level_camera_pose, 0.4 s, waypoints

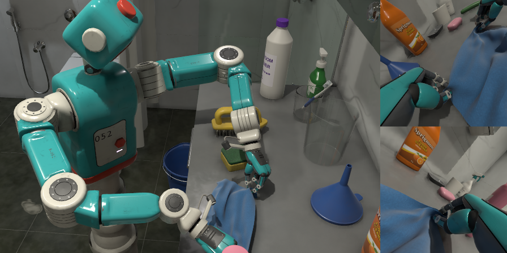R 96 633 444, 52 85 -12, 59 -45 -67, 0, tips 11 26 81, 11 37 82, 4 30 42, -7 28 37, -14 27 34. L 146 631 636, -27 93 -27, -71 0 70, 0, tips 8 -27 80, 12 -37 81, 4 -29 42, -6 -28 37, -14 -28 34. Camera 654, 0 58 82, 100 -1 0
R524658361552585488559455433000t500500500i500500500m500500500r500500500l500500500 L537658409473593473429500570000t500500500i500500500m500500500r500500500l500500500

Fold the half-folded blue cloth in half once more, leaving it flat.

R525659361552584488559454433000t500510496i502488495 L538659409473593473429500570000t503493497i501508496
